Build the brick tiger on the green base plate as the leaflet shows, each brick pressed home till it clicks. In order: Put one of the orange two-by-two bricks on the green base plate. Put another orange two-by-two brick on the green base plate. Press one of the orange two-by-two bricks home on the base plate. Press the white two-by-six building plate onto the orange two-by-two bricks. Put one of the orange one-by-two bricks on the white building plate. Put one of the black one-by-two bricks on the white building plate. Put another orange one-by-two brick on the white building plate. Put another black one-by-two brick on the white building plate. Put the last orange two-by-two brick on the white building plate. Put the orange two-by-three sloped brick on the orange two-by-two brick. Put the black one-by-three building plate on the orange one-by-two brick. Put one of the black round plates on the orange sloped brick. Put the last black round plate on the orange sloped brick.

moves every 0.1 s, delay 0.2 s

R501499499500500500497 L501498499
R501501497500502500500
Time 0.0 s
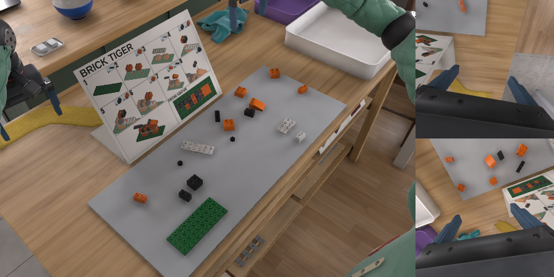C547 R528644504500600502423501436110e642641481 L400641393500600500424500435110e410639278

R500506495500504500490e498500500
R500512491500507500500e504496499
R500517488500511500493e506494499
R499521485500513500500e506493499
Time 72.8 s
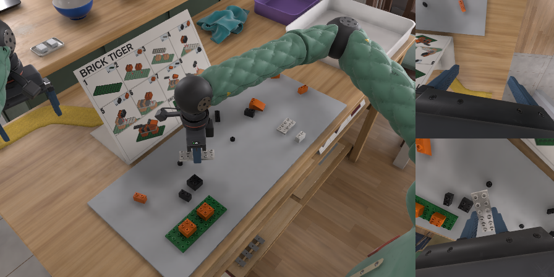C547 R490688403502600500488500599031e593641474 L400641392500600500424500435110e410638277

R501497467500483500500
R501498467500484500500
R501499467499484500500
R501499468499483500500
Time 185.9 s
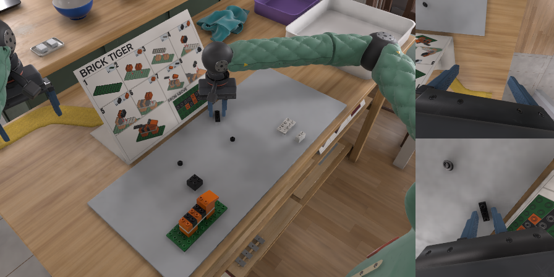C547 R505702460501600501400501497030e629658482 L400641392500600500424500435110e410639277

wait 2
R501499499
hold
R502499500500500500477
hold
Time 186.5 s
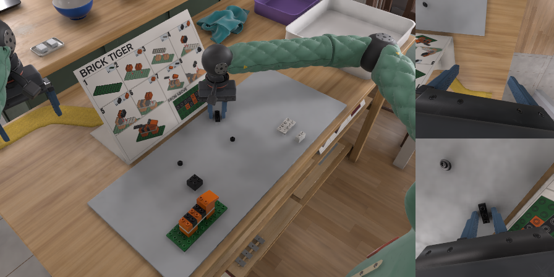C547 R504703460501600502400501497030e629659482 L400641392500600500424500435110e410639277

hold
hold
hold
hold
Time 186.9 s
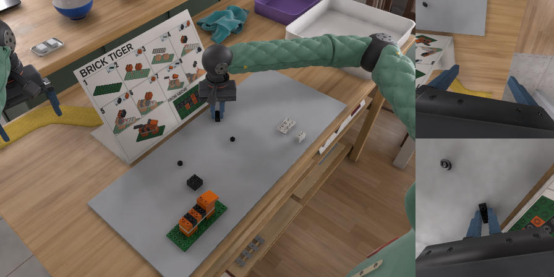C547 R505703460501600502400501497015e629659482 L400641392500600500424500435110e410639277

R501490500
R501480499
R501470498
R500466495500501500500
R496473480500504500500
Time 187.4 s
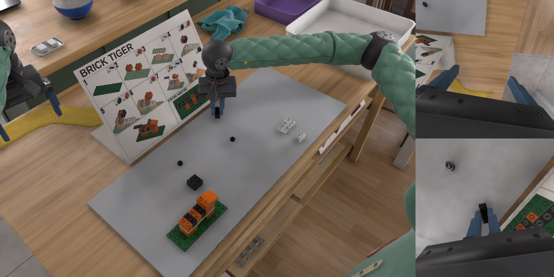C547 R505695460501600502400501497015e628655482 L400641392500600500424500435110e410639277

R492484465500507500500
R490491458500509500500
R490493456500509500500
R490494456500509500500e472496496
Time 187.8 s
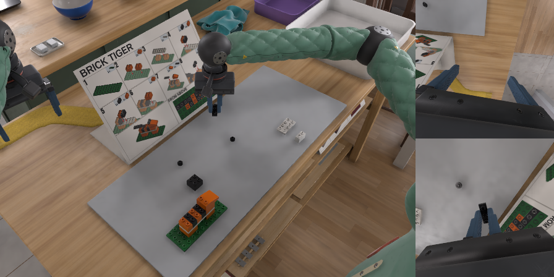C547 R501687447501600502400501507015e621652481 L399641392500600500424500435110e410639277

R490494456499509500500
R491492457499509500500
R491492457500509500500
R491492457500509501500
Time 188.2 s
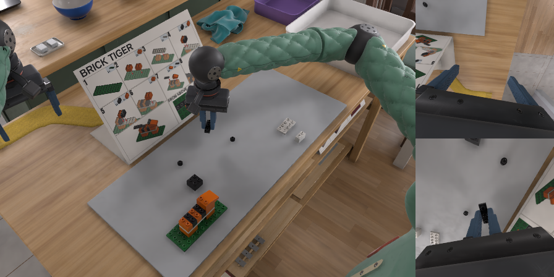C547 R497685428502600501402501520015e610649479 L400641392500600500424500435110e410638277

R491493457500509501500
R491494457499509500500
R491496456499509500500
R491498456500509500500
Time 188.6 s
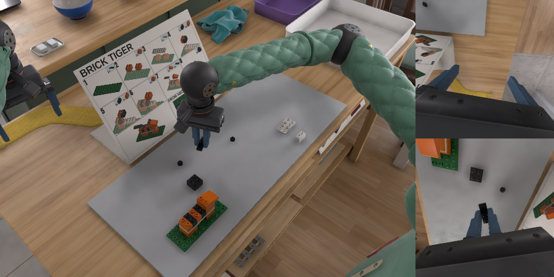C547 R492682408501600501406501534015e596647475 L400641392500600500424500435110e410638277

R491500456500509500500
R491499456500509500500
R491497456500509501500
R491497457500509501500
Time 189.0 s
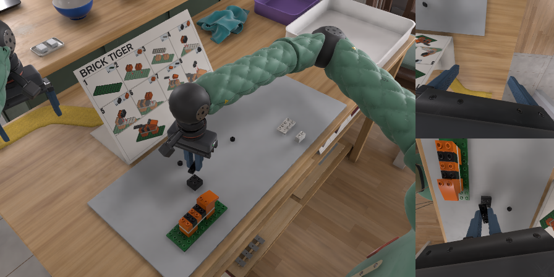C547 R488682389502600501412501547015e581645470 L399642392500600500424500435110e410638277

R490498457500509500500e466495482
R490498457499509500500
R490499457499509500500
R492502462500508500500
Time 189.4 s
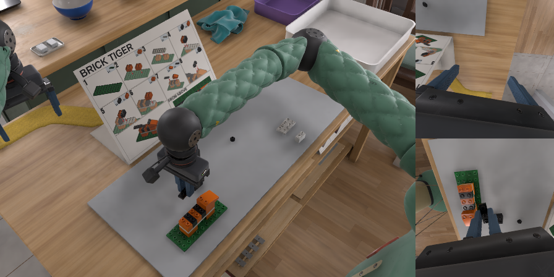C547 R483682369502600501419501559015e566642461 L400641392500600500424500435110e410638278

R494505468500507501500
R497508481
R499510493
R501506499
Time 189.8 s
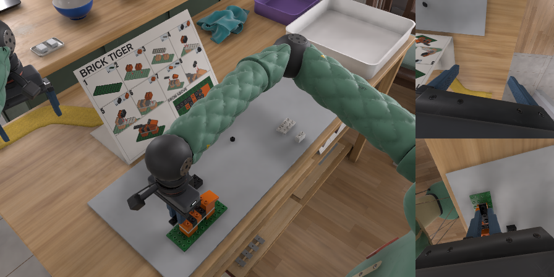C547 R480685356502600501426500567015e556642454 L399641392500600500424500435110e410638278

R501501500500500500500
hold
hold
R501502501
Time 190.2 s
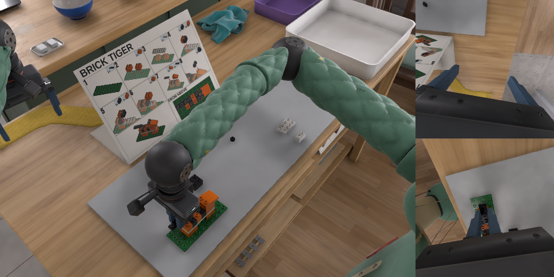C547 R480687356502600501425501567015e556643454 L400641392500600500424500435110e410638278

R501505502
hold
hold
hold
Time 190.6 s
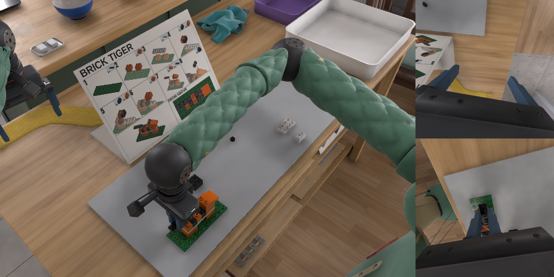C547 R480688356502600501425501567015e556644454 L400641392500600500424500435110e410638278

R502499499
R502500500
R501501500
R501501500
R501501499
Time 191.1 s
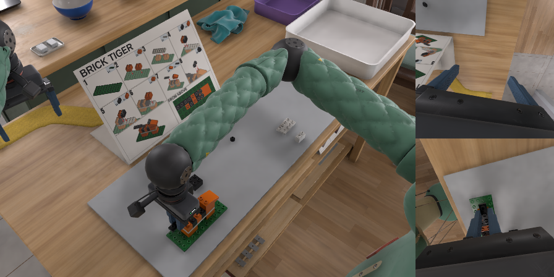C547 R480689356502600501425501567015e556644454 L400641392500600500424500435110e410638278

hold
hold
R501502499
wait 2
R501501500
hold
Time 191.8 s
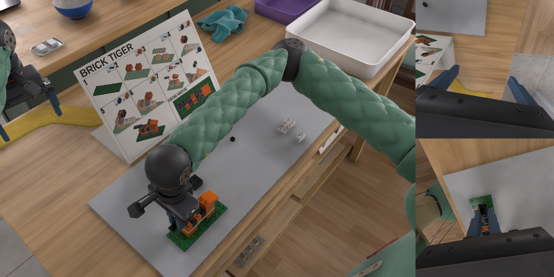C547 R480689356502600501425501567015e556644454 L400642392500600500424500435110e410638278

R502502499
hold
R502501499
R502501498
R501501498
hold
R500502500
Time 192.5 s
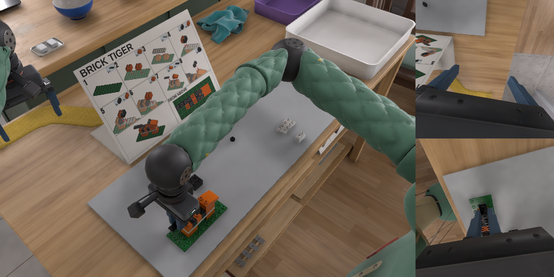C547 R480689356502600501425501567015e556644454 L400642392500600500424500435110e410638278

R500502501
R500501501
R500501502
R501502503
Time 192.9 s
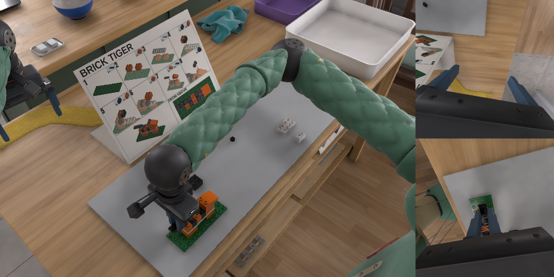C547 R479689356502600501426501567015e556644454 L400641392500600500424500435110e410638278

R503502502
R504501501
R504501499
hold
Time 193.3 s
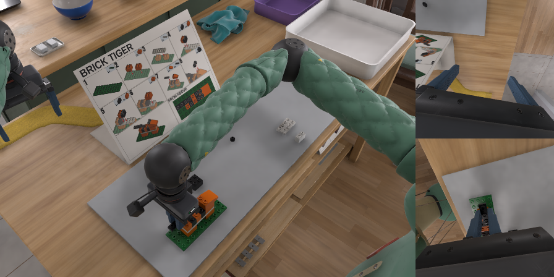C547 R480689357502600501425501567015e557644455 L400641392500600500424500435110e410638278

R503502498
R503502497
R502501496
R500501497
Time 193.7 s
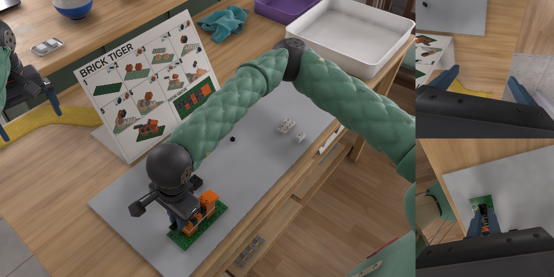C547 R480689357502600501425500567015e556644455 L400641392500600500424500435110e410638278

R499502498
R499502499
R499501500
R499502501
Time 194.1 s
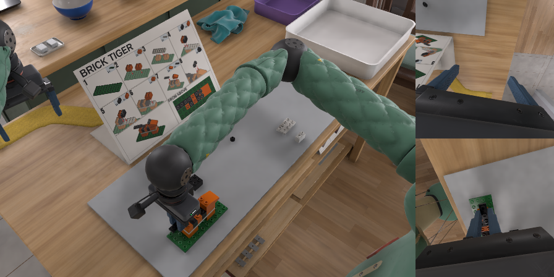C547 R480689356502600501425501567015e555644454 L400641392500600500424500435110e410638278

R499502502
R500501502
R501501503
R502502503
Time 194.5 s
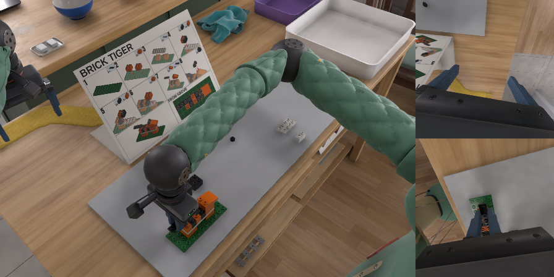C547 R479689356502600501425501567015e556644454 L400641392500600500424500435110e410638278

R503502501
R504502500
R505501499
hold
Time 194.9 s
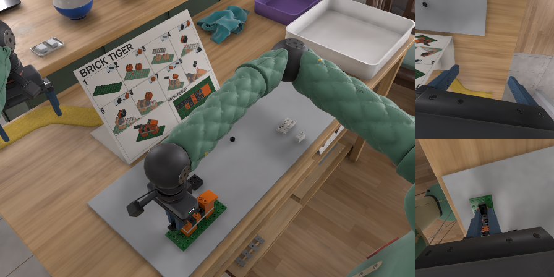C547 R479689357502600501425501567015e556644455 L400641392500600500424500435110e410638278

R502502498
hold
R501501498
R500501498499501500500
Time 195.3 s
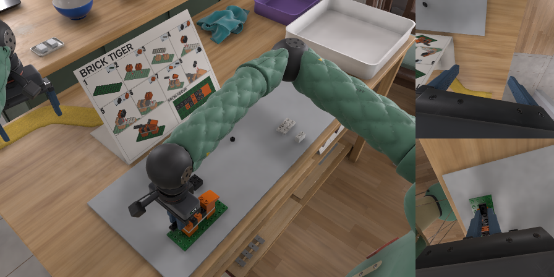C547 R480689357502600501425501567015e556644455 L400641392500600500424500435110e410638278

R500502498499502500500
R501502498500501501500
R501501499500498501500
R501501500499497500500
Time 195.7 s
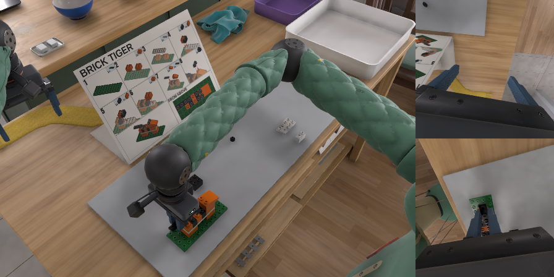C547 R480689356502600501426501568015e556644454 L400641392500600500424500435110e410638278

R500502500
R501502500500502501500
R501502501500504501500
R501501501
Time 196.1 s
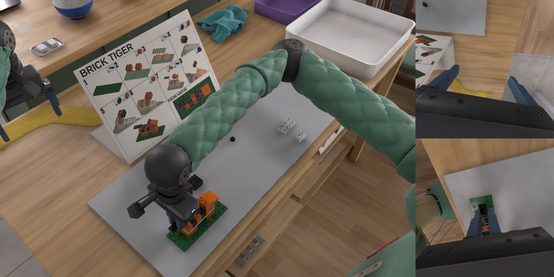C547 R480689356503600501425501566015e556644454 L400641392500600500424500435110e410638278

R501501501500499500500
R502502501500496501500
hold
R502502500500501500500
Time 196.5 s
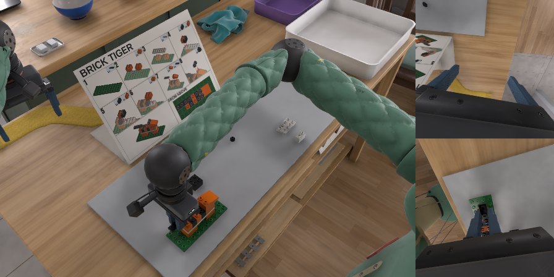C547 R479689356502600501426501567015e556644455 L400641392500600500424500435110e410638278

R502501500500503500500
R503501500
R503502500
R502502499500498500500
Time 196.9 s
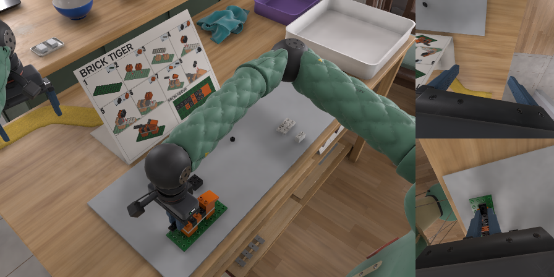C547 R480689356502600501426501568015e556644455 L399642392500600500424500435110e410638278

R502502498500497500500
R502501498500499500500
R501501498500503500500
R500502498500504500500
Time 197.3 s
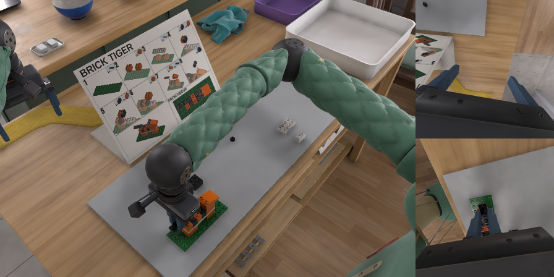C547 R480689356502600501425501566015e556644454 L400641392500600500424500435110e410638278

R500502499499501501500
R500501499499497501500
R500501500500496501500
R500502501500499500500
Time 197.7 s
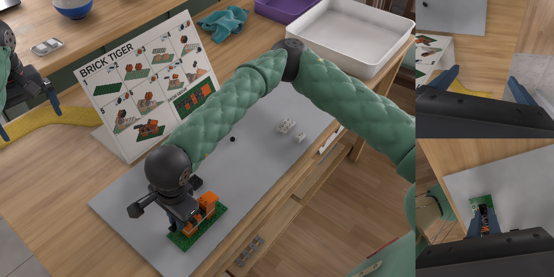C547 R480689356502600501427501568015e556644454 L400641392500600500424500435110e410638278

R500502502500503500500
R501502502500504501500
R502501503500501501500
R503502502500498501500
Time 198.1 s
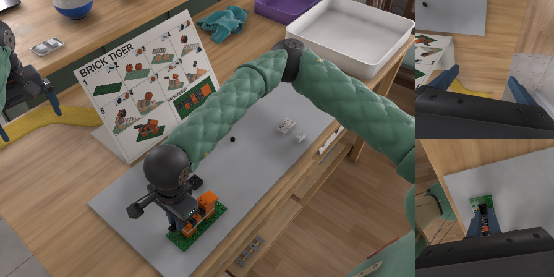C547 R479689356502600501426501568015e556644454 L400641392500600500424500435110e410638278

R503502501500496500500
R503501500500498500500
R503501498500502500500
R503502498500503500500
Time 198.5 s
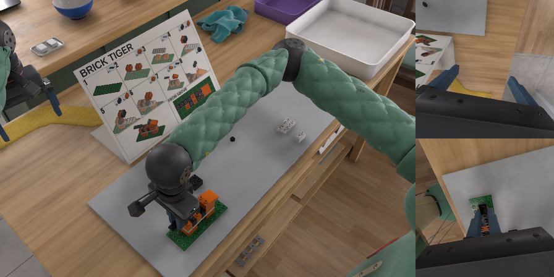C547 R480689357502600501424501565015e556644455 L400641392500600500424500435110e410638278

R503502498500502500500
R503501497499500500500
R502501497499497500500
R500502498
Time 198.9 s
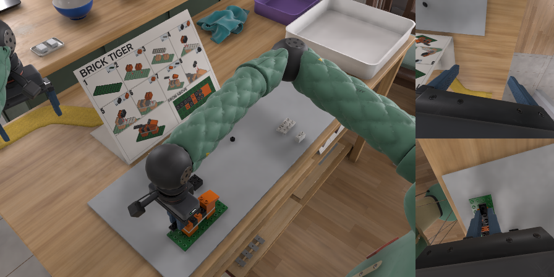C547 R480689356502600501426500568015e556644454 L400641392500600500424500435110e410638278

R500502498500500501500
R499502499500503501500
R499501499
R499501500
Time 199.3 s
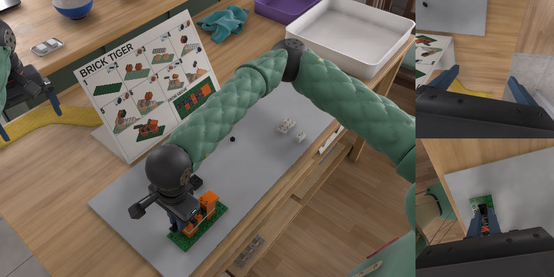C547 R480689356502600502425500566015e556644454 L400641392500600500424500435110e410638278

R499502501499498501500
R501502502499497501500
R502502502500499501500
R502501502500502500500
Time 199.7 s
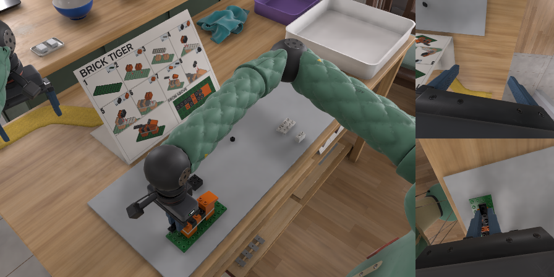C547 R479689356502600501425501566015e556644454 L400641392500600500424500435110e410638278

R502501502500503500500
R503502501
R503502500500498500500
R503501499500496500500
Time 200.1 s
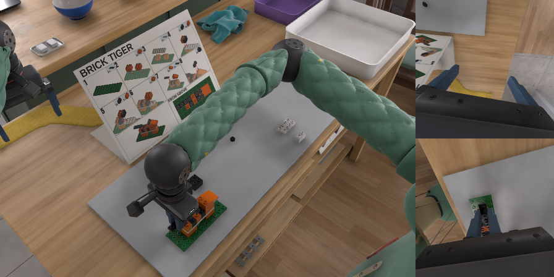C547 R479689357502600501427501568015e556644455 L399642392500600500424500435110e410638278

R502501498500498500500
R502502499500502500500
R502502499500504500500
hold
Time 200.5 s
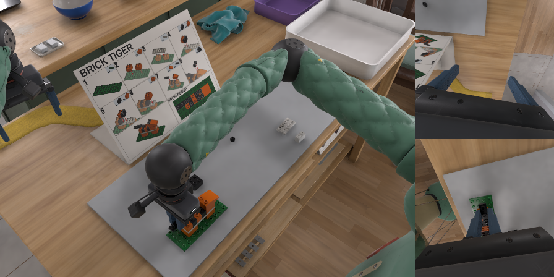C547 R480689356502600501425501566015e556644454 L400641392500600500424500435110e410638278

R502501498500499501500
R501501498499496501500
R501502499
R502501500500501500500
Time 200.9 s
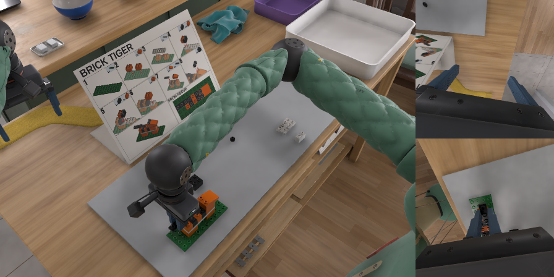C547 R480689356501600501425500567015e556644454 L400641392500600500424500435110e410638278

hold
R502500499500501500500
R501501499
R501501499499500501500
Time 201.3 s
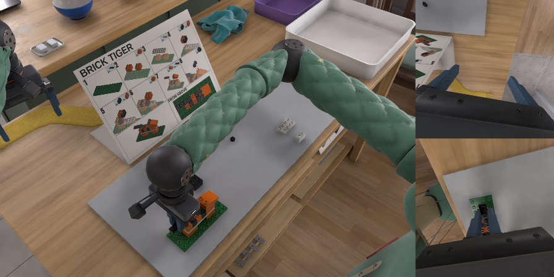C547 R480690356502600501425501566015e556645454 L400641392500600500424500435110e410638278

R501501499
R501502500
R501503500
hold
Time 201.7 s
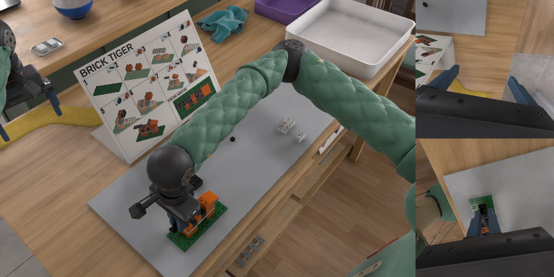C547 R480690356501600500425501567015e556645455 L400641392500600500424500435110e410638278

hold
R501502500
hold
R501499500500500500500
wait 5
R501499500500500500514
R501498500500500500511
hold
